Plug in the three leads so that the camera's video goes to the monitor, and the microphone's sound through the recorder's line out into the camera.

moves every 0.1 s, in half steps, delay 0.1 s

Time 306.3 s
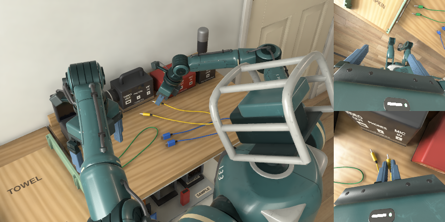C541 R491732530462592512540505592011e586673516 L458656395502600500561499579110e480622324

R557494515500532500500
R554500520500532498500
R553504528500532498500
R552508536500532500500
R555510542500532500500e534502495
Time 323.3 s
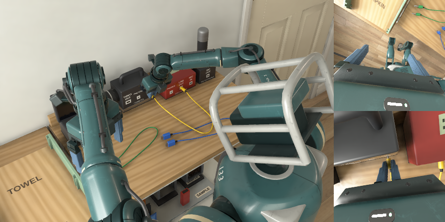C541 R482730539475593527582505557011e569671513 L458656395502600500561499579110e480622324

R496498511
R494498511
R492498513502502502500e491494495
R492498513
R492498511
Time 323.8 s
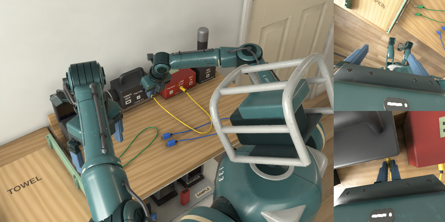C541 R481730541475593527582505557011e568671513 L458656395502600500561499579110e480622325

hold
R494498511
hold
R495498509
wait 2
R495498507
R497498505
R498498502
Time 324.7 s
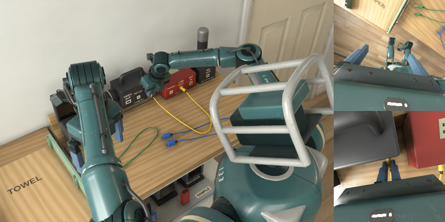C541 R481730541476593527582505556011e567670513 L458656395502600500561499579110e480623325

R500498500
R502498498
hold
R504498497
hold
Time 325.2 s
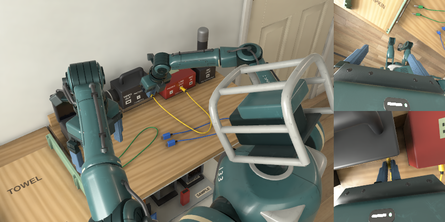C541 R481731541474592528582505556011e568670513 L458656395502600500561499579110e480623325

hold
R502498500500500498514
R502498502500500498520
hold
hold
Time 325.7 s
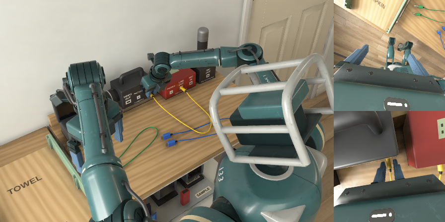C541 R481730541475593528582505557026e568670513 L458656395502600500561499579110e480623325

hold
hold
hold
R505486493
R510472488
R511468482
